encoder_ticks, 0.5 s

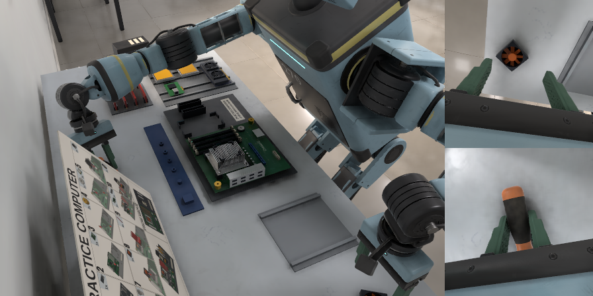R joints 111 -3 -71 15 -86 87 -93, 671 -56 24, -14 42 -90, 95 32 0, 29. L joints 137 114 -99 128 89 -99 15, 271 521 97, 0 0 -100, 1 -100 0, 79. Torso joints 361. Base. Camera 659 735 732, -29 -69 -66, -92 40 -2
3306,2012,1246,2216,1075,3034,985,29,3603,3344,927,3504,3061,920,2219,79,361,0,0,2048

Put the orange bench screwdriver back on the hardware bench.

3310,1989,1245,2164,1076,3033,955,1,3603,3344,927,3503,3061,920,2218,79,361,0,0,2048
